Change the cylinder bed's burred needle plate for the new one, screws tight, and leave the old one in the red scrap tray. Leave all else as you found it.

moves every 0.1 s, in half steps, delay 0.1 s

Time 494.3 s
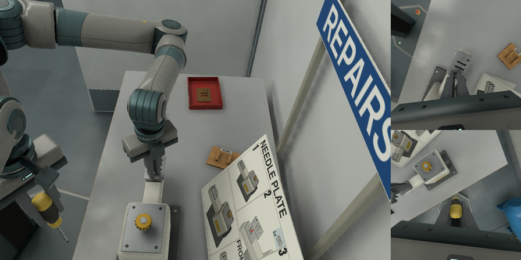C549 R434648329500600500433500425029e418596248 L479690380500600500589500546008e486633464

hold
hold
hold
hold
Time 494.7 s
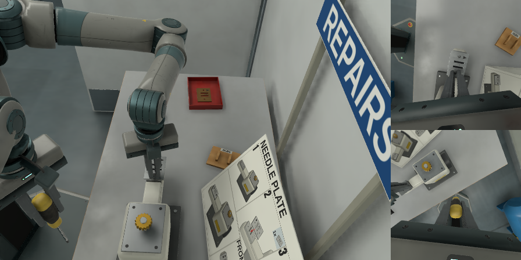C549 R434648329500600500433500425029e418596248 L479690380500600500596500528008e486633464

L499498502500500500507
hold
L497498501
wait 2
L497498501500488500500
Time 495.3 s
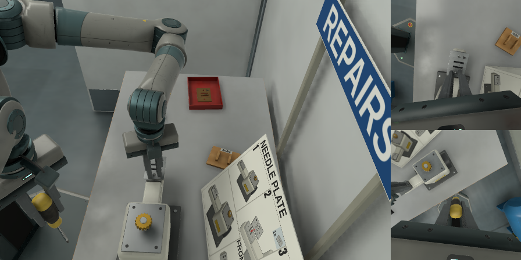C549 R434648329500600500433500425029e418596248 L479690380500600500596500528015e486633464

L497498501500450500500
L497498501500412500500
L499500502500386500500
L499498502500378500500
